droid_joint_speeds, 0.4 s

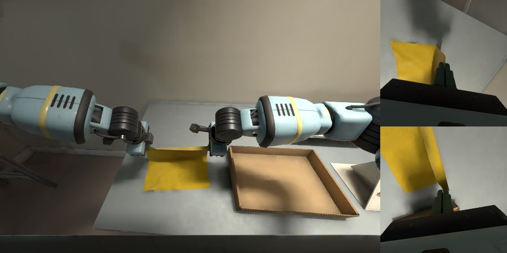R joints 110 30 -103 112 67 -71 -3, 483 -83 124, 31 9 -95, 95 -2 31, 2. L joints 128 37 -125 116 -108 59 -6, 486 175 125, 31 -1 -95, 95 -1 31, 2. Torso joints 458. Base. Head 0 46. Camera 163 0 575, 70 0 -72, 0 -100 0

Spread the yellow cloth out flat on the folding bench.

[-0.05, 0.02, -0.06, 0.28, -0.32, -0.08, 0.33, 0.98, -0.05, 0.07, -0.04, 0.34, -0.43, 0.09, 0.43, 1.00, 0.000, 0.000, 0.000, 0.000, 0.00, 0.00]
